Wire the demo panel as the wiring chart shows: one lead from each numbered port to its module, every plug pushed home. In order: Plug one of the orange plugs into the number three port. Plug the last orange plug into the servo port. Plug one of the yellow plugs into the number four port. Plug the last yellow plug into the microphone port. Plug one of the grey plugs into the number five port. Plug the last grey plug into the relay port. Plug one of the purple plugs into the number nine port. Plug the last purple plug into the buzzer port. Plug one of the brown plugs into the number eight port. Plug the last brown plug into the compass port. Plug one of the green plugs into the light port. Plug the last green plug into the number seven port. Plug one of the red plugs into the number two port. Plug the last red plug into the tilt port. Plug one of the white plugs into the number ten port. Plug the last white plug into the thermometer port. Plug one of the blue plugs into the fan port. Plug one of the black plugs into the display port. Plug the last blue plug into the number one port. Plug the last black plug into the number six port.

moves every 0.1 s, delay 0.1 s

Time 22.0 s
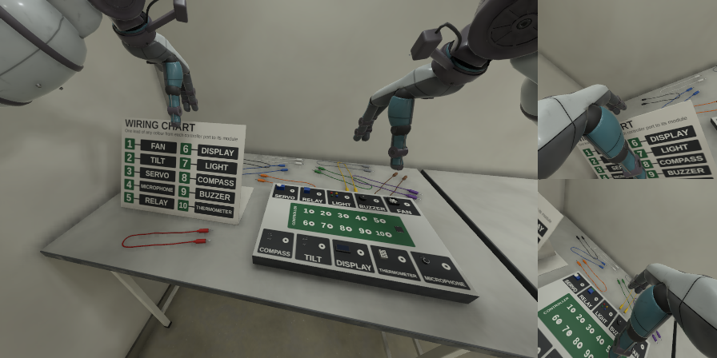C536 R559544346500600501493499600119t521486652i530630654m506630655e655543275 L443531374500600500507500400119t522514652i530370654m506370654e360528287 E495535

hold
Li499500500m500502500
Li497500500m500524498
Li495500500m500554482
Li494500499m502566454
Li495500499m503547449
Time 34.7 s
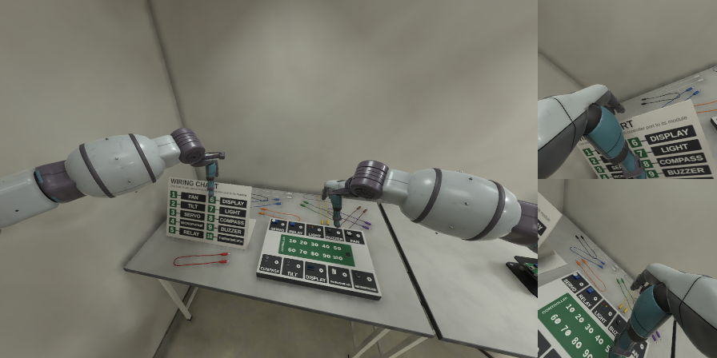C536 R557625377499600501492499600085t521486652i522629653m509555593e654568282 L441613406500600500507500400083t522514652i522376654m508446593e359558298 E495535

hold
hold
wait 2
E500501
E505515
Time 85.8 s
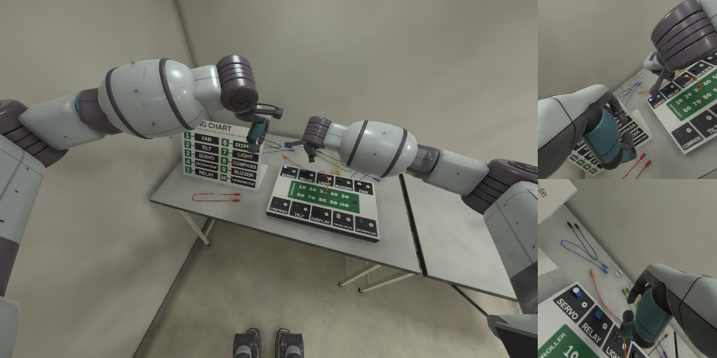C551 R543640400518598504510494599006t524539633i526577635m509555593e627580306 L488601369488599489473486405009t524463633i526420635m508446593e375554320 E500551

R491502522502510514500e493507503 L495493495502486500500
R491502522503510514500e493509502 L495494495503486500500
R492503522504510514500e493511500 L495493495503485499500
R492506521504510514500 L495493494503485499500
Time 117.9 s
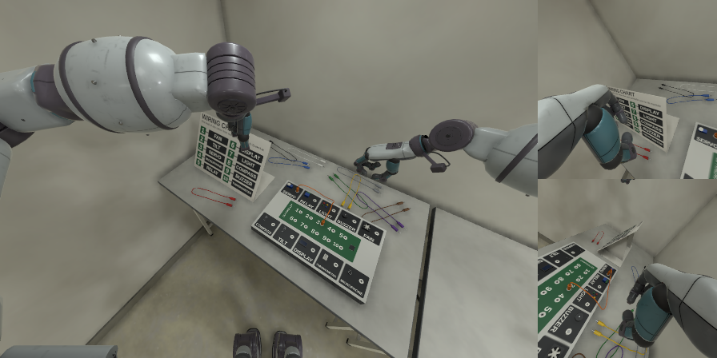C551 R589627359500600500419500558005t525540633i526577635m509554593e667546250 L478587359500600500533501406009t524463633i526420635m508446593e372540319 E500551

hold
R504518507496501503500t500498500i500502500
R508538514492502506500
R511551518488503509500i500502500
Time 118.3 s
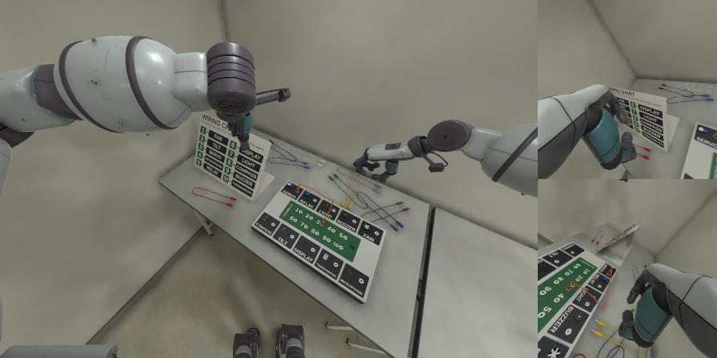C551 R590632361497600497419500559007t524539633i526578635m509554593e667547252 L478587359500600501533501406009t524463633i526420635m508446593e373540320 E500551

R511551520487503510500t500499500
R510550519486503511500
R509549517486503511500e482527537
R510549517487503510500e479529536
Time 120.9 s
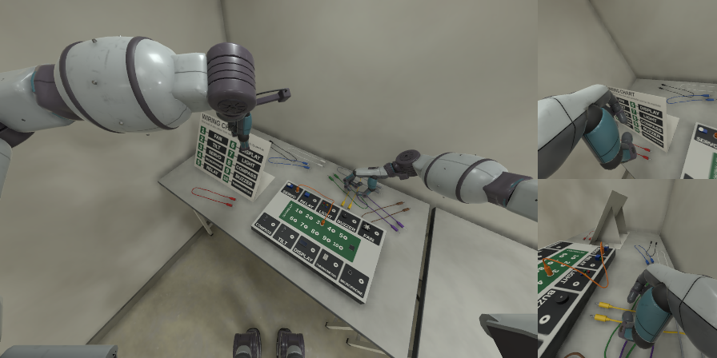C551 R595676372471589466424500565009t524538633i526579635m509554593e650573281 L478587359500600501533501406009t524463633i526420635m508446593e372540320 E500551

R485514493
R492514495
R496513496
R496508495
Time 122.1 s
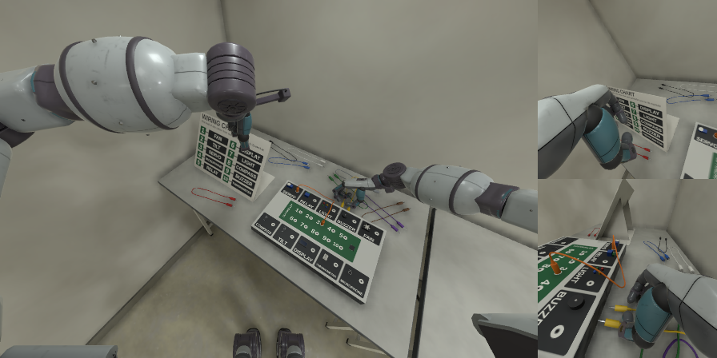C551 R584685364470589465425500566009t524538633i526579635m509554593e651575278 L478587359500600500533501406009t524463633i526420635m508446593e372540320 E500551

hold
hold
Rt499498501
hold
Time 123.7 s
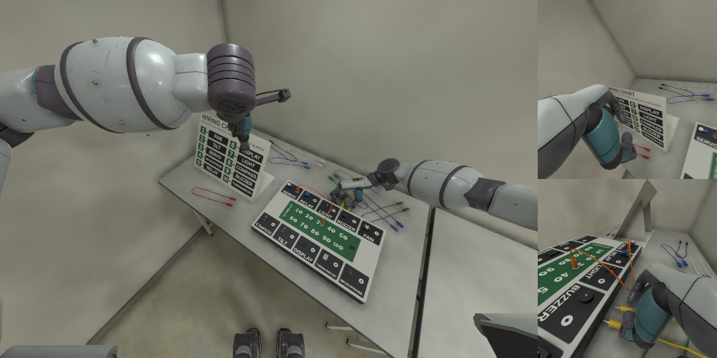C551 R582684361479589460413501549008t524538632i526579635m509554593e648577283 L478588359500600500533501406009t524463633i526420635m508446593e373540320 E500551

Rt501499503
hold
hold
hold
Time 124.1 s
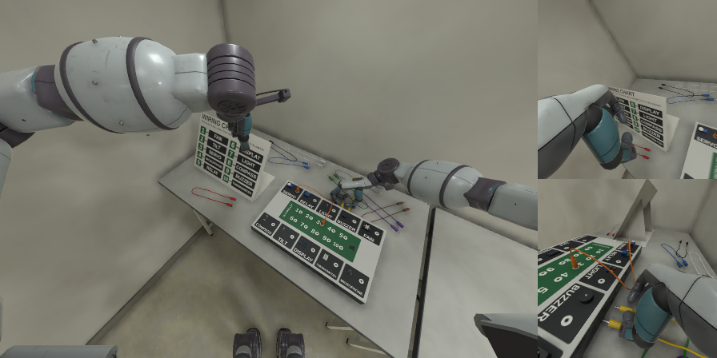C551 R582684361479589460413502549008t524538633i526579635m509554593e648577283 L478588359500600500533500406009t524463633i526420635m508446593e373540320 E500551

R500501499501502502500t501498503
R501496502501503502500
R497496505e501496500
R492497508
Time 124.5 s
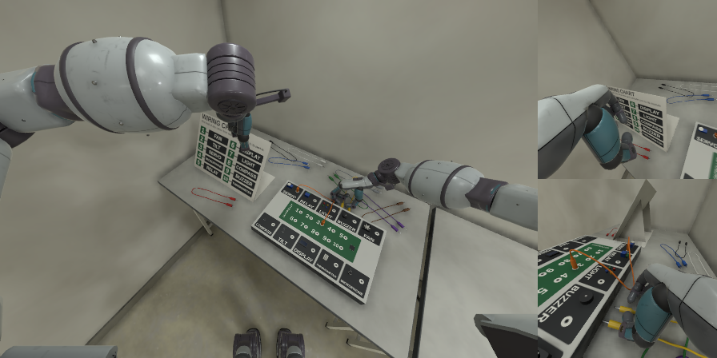C551 R582683361478589460414501550009t524537635i526579635m509554593e649576282 L478588358500600500533500406009t524463633i526420635m508446593e373540319 E500551

R489499510500501500500t500501498
R489502509t499501498
R489502509
R490502508
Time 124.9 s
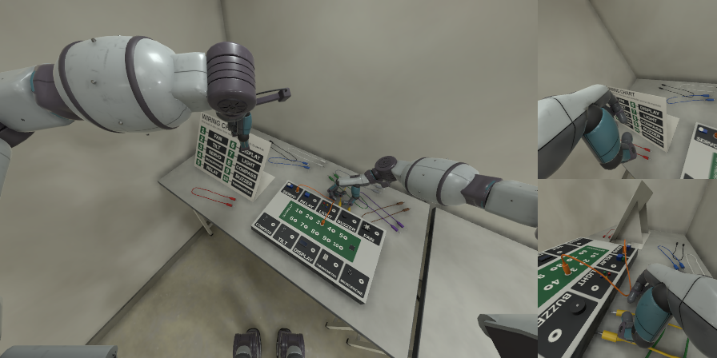C551 R579683365477589461414501552009t525537634i526579635m509554593e647576285 L478587359500600501533501406009t524463633i526420635m508446593e373540320 E500551

R494501505
hold
hold
R500501500
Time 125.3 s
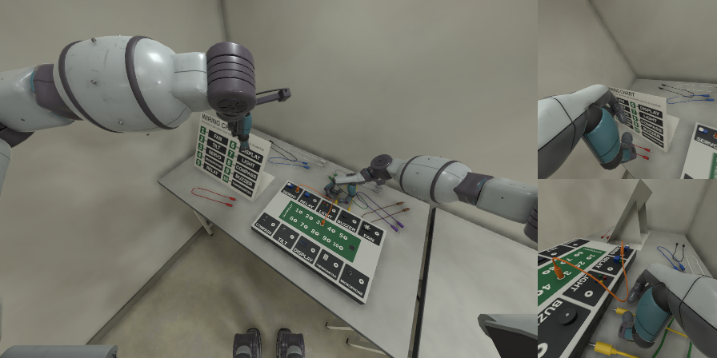C551 R576683367477589461414501552009t524537634i526579635m509554593e645577287 L478587359500600501533501406009t524463633i526420635m508446593e373540319 E500551

hold
hold
hold
hold
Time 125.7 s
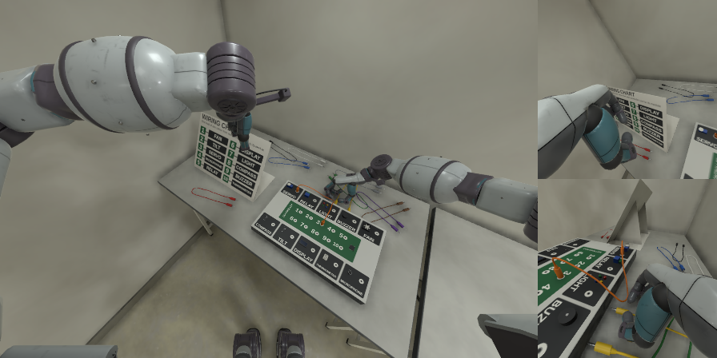C551 R576683367477589461414501552009t524537634i526579635m509554593e645577287 L478587359500600501533501406009t524463633i526420635m508446593e372540319 E500551

R500503497500501500500
R500506495
R501507494500501500500
R501506496
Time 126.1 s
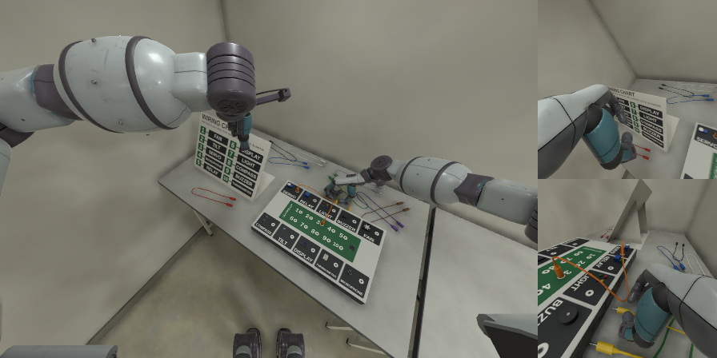C551 R576684366477589461415501553009t524537634i526579635m509554593e645578287 L478587359500600501533501406009t524463633i526420635m508446593e373540319 E500551

R501505497
hold
hold
Rt500498501
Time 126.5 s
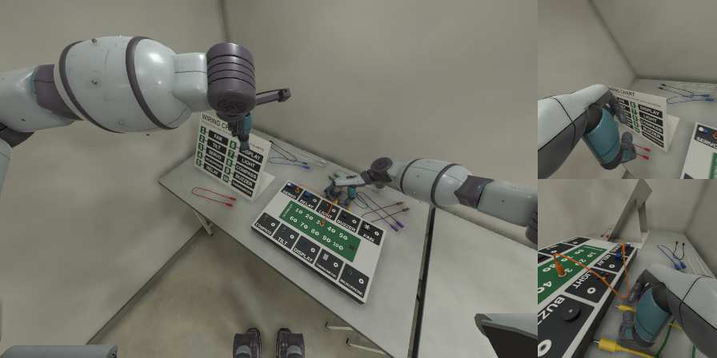C551 R576685366476589461415501553008t524538632i526579635m509554593e645578286 L478588359500600501533501406009t524463633i526420635m508446593e373540320 E500551

Ri500501500
Rt500498502
Rt500497502
Ri500501501
Rt500499502i500499501
Rt499503502i500496501
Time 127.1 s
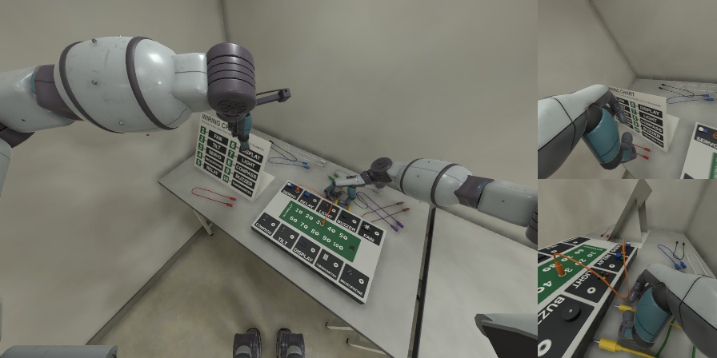C551 R576685365477589461415501553008t525538632i526579635m509554593e645578286 L478587359500600500533501406009t524463633i526420635m508446593e373540320 E500551

Ri500496500
Rt499503501i500495500
Rt500503500i501495500
Ri501495500
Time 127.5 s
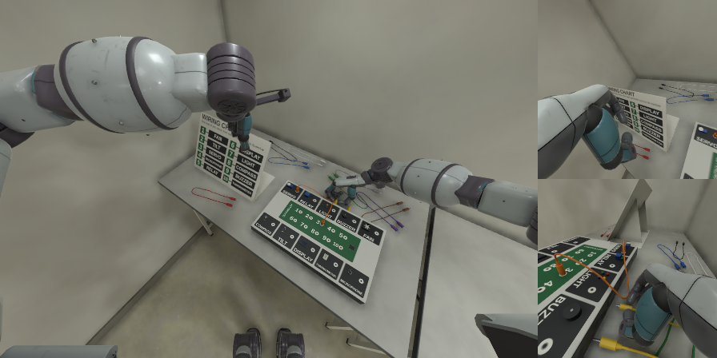C551 R576685365477589461415501553002t525541633i527574635m509554593e645578286 L478587359500600501533501406009t524463633i526420635m508446593e372540320 E500551

R498504499t499502501i500495500
Rt499498501i500499500
Rt500503499i501496498m500500498
R500504499500500501500t500507497i501493496m500499496
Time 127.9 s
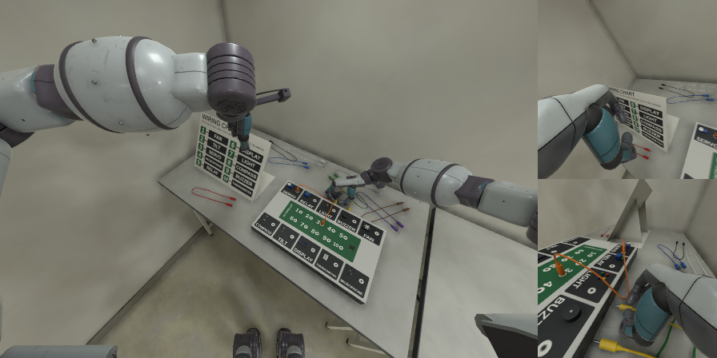C551 R576685365476589461415501553000t525542632i527570635m509554593e646578286 L478587359500600501533501406009t524463633i526420635m508446593e373540320 E500551

R500503499t501510496i502490495
R500499499m500500496
R499494499t500509497m500500496
R499486500t500508498i501493497m500500496
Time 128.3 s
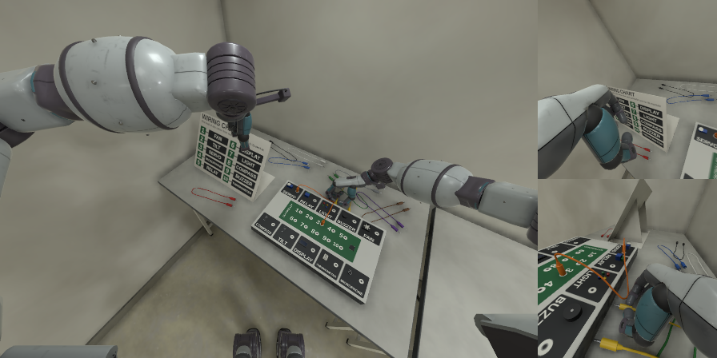C551 R576685365476589461415500553000t525543632i528569635m509554588e646578285 L478587359500600500533501406009t524463633i526420635m508446593e372540319 E500551

R500480501t499505499i500495498m500500496
R500477500t500504499i500496499m500500496e507485497
R499478499i501495498m500500496
R500484500t501505498m500500496
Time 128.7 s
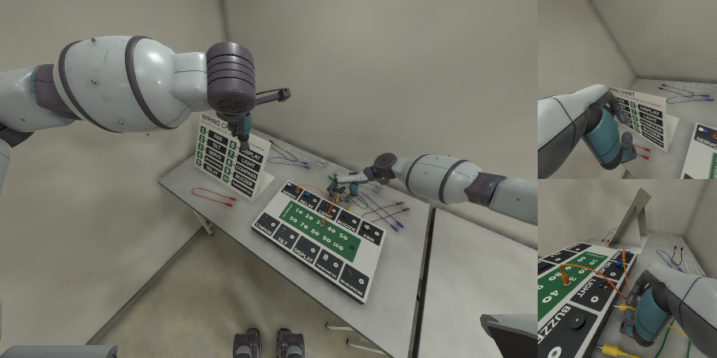C551 R576677365476589462415500553000t524543633i527569635m509554583e648574284 L478587359500600501533501406009t524463633i526420635m508446593e372540320 E500551

R500492500m500501497
hold
Rm500502499
hold
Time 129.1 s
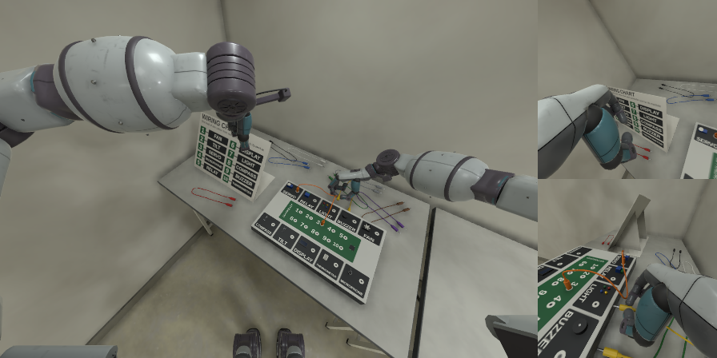C551 R576673365476589461415500553000t524543633i528569635m509555579e649572283 L478587358500600500533501406009t524463633i526420635m508446593e372540319 E500551

hold
R504489506
R508477512
R511465518t501506498
R512463519t501505498e501483505
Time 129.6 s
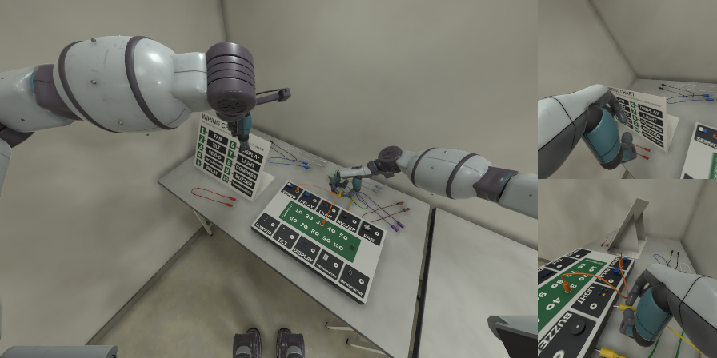C551 R577669367476589462415500553000t524543633i528569635m509556579e650570283 L478587358500600501533501406009t524463633i526420635m508446593e372540319 E500551

R513459520501500500500e502481505
R512457519502500499500
R510457516504499497500
R508455515507498496500
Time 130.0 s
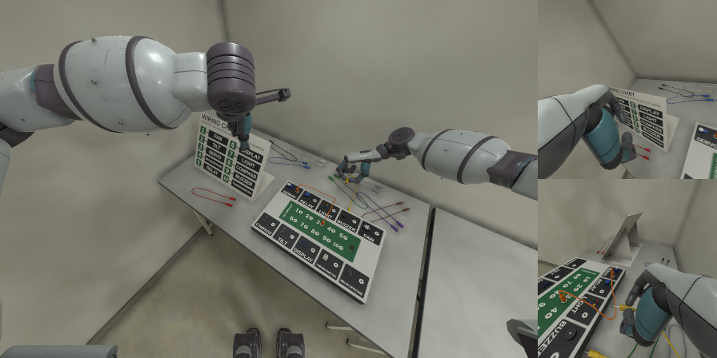C551 R582653375476590463415500553000t524543633i528569636m509556579e651563285 L478587359500600500533501406009t524463633i526420635m508446593e373540319 E500551

R507453512509497495500e508477493
R506453509510497495500e509476491
R504452507512497494500e510477487
R503452505513497494500e511480485
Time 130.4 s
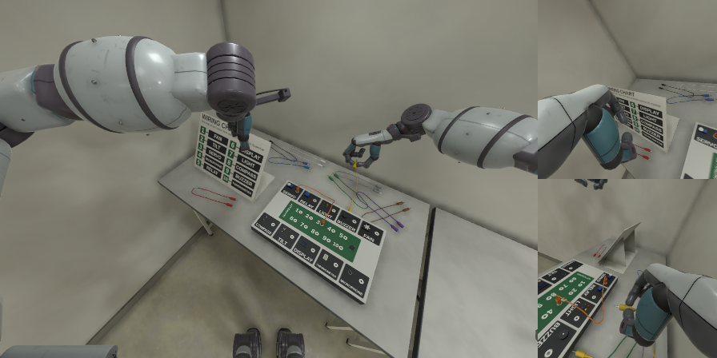C551 R586634381483595473414499550000t524543633i528569636m509556579e654554282 L478587359500600500533501406009t524463633i526420635m508446593e372540319 E500551

R502451504514497494500e511480483
R502452502514497494500
R500450502514497494500
R500451501514497494500
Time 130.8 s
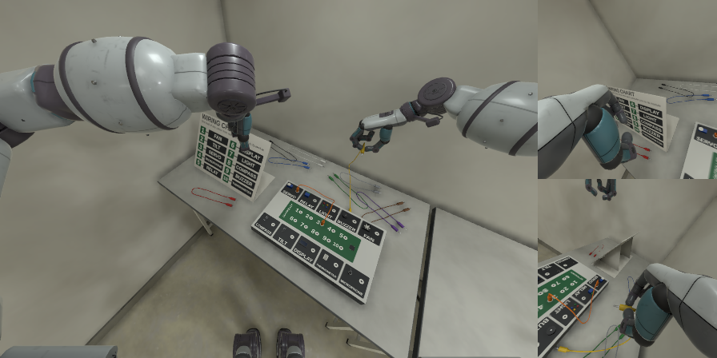C551 R587614383493599492411497546000t524543633i528569636m509556579e658546275 L478587358500600500533501406009t524463633i526420635m508446593e372540319 E500551

R500452500515497494500
R500451500515498494500e508485482
R500451499515498494500e507485483
R499451499514498495500e505488486
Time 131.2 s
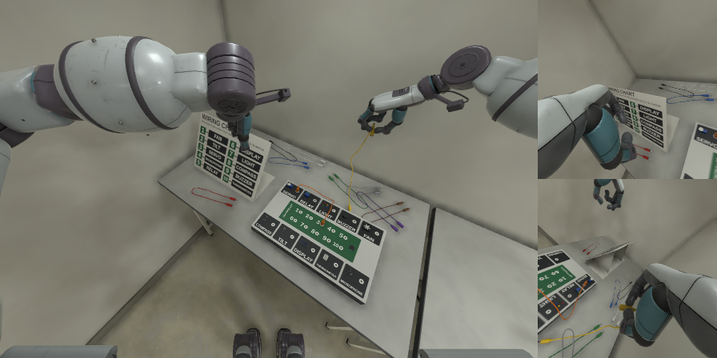C551 R588594384501599513409496542000t524543633i528569636m509556579e662541268 L478587359500600500533500406009t524463633i526420635m508446593e372540319 E500551

R500452499513498496500e505491486
R500453500512498496500e503491491
R500458500509498497500e502492494
R500462500507498498500
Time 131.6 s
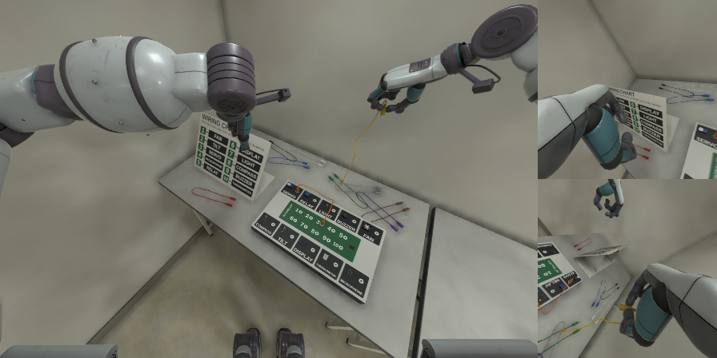C551 R588574385507594532408494539000t524543633i528569635m509556579e664537263 L478588359500600500533500406009t524463633i526420635m508446593e372540320 E500551

R500470500505499498500
R500480499503500499500
R499488500502500500500
hold
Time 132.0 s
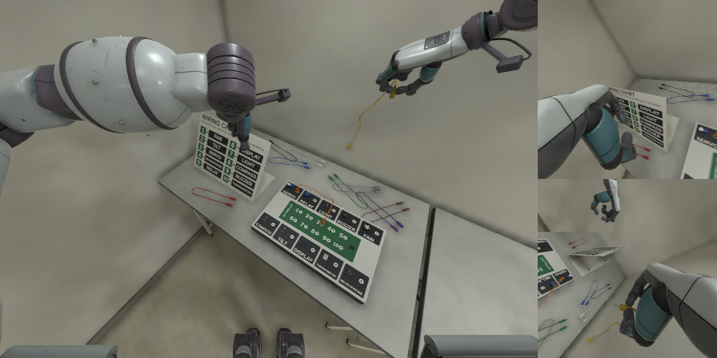C551 R588561385509591540407494537000t524543633i528569636m509556579e664534261 L478588359500600500533500406009t524463633i526420635m508446593e373540320 E500551

R500499501
hold
hold
R500500500500500499500
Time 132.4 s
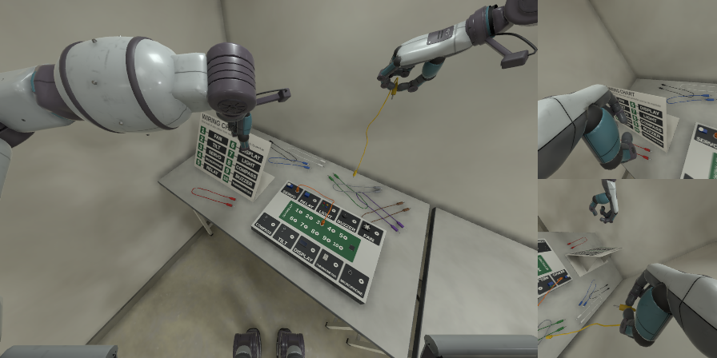C551 R588559385509591540407493537000t524543633i528569636m509556579e664534261 L478588359500600500533501406009t524463633i526420635m508446593e372540319 E500551

hold
hold
hold
hold
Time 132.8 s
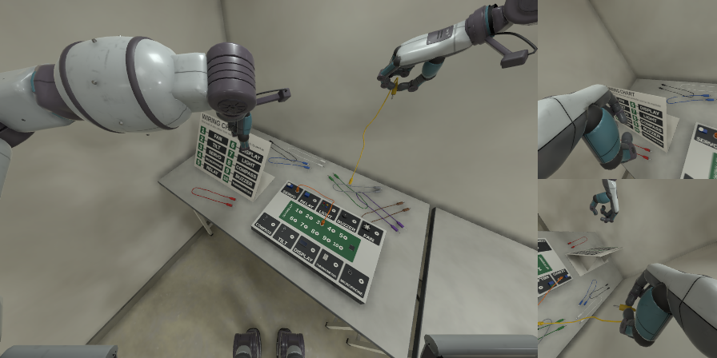C551 R588559385510591540407494537000t524543633i528569636m509556579e664534262 L478587359500600501533501406009t524463633i526420635m508446593e373540320 E500551

hold
hold
hold
hold
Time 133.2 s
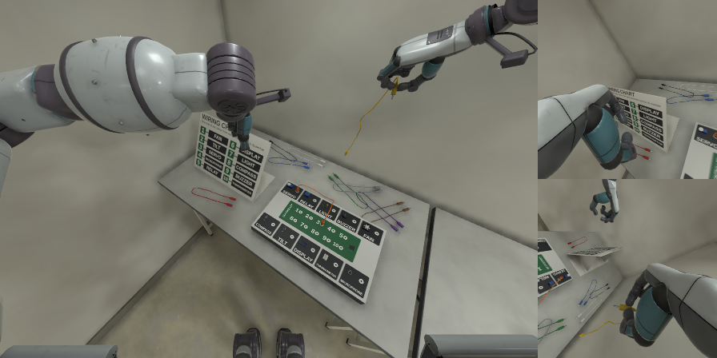C551 R588559385510591540407494537000t524543633i528569635m509556579e664534262 L478587359500600500533501406009t524463633i526420635m508446593e372540320 E500551

hold
hold
hold
hold
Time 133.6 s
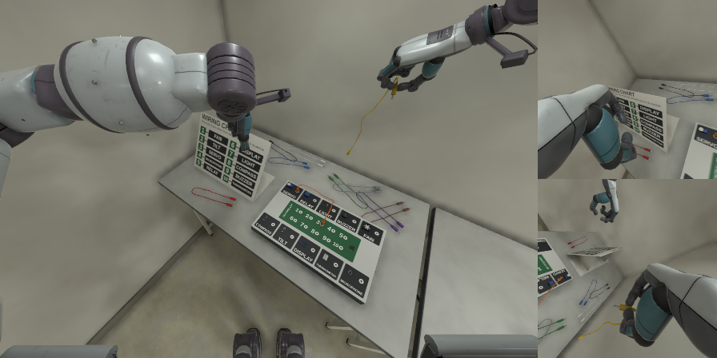C551 R588559385510591540407494537000t524543633i528569636m509556579e664534262 L478588359500600500533501406009t524463633i526420635m508446593e372540320 E500551

hold
hold
hold
hold
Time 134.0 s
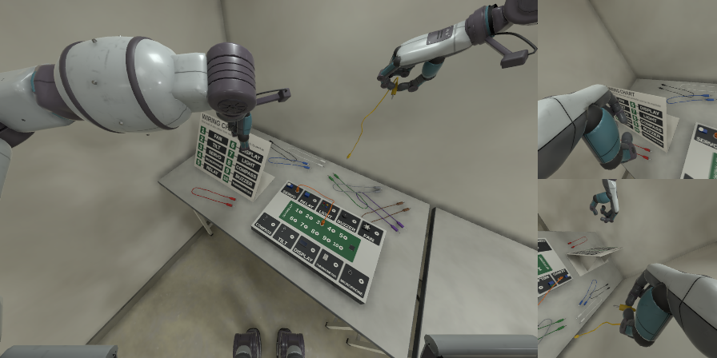C551 R588559385510591540407494537000t524543633i528569636m509556579e664534262 L478588359500600500533501406009t524463633i526420635m508446593e372540320 E500551

hold
hold
hold
hold
